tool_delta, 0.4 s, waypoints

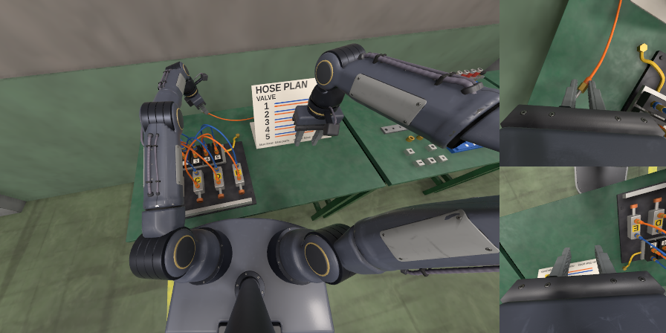R 173 407 324, 0 100 0, -100 0 -5, 42. L -231 600 678, 23 96 16, 54 1 -84, 19. Base. Head 0 60. Camera 715, 0 87 50, 100 0 0

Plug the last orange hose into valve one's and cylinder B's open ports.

R500500500 L497500498498498501481 B500500500
